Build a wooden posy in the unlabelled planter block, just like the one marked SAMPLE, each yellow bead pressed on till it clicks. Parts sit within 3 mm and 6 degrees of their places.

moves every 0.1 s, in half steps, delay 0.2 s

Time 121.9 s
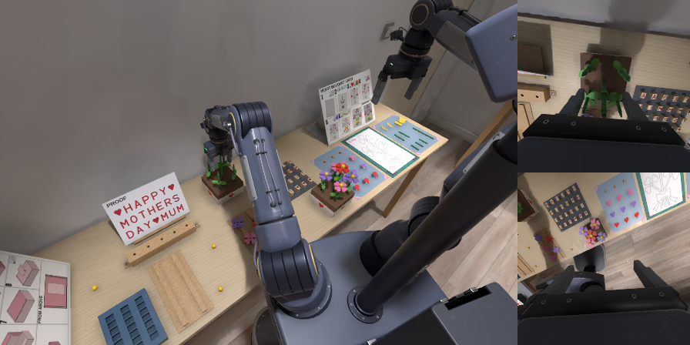C546 R606601429500600500595500530110e640556359 L472690441500600500578500563070e501592380

L500414497
L507428485500496500500e516464477
L518478458500490500500
L527528435500486500500
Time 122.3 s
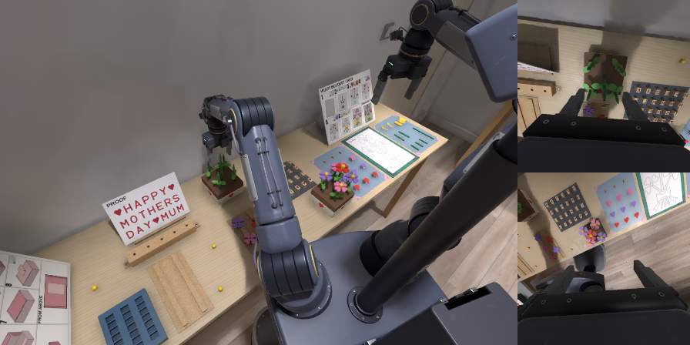C546 R606601429500600500595500530110e640556359 L472677441500600500578500563070e502587377

L532554423500488500500
L533562422500492500500
L534568417500492500500
L534566420500490500500
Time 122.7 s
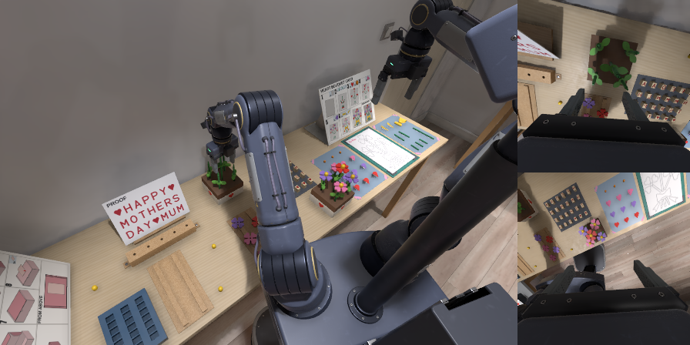C546 R607601429500600500595500530110e640556359 L477683428500600500572500569070e505579371

L533568419500490500500
L534568420500490500500
L532566423500492500500
L532568426500490500500
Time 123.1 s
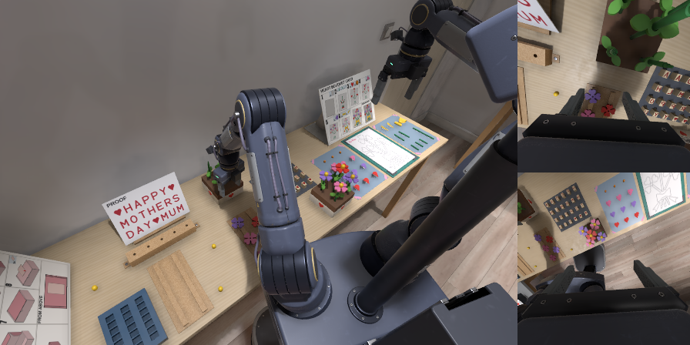C546 R607601429500600500595500530110e640556359 L484697412500600500567500574070e506577369

L527564435500490500500
L520554452500490500500
L511544473500492500500
L504530488500494500500
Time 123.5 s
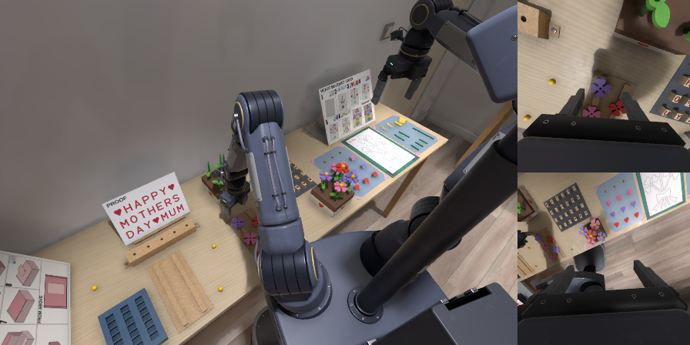C546 R607601429500600500595500530110e639556359 L489709400499600500563500578070e506579371

L501516496
hold
L501500498
hold
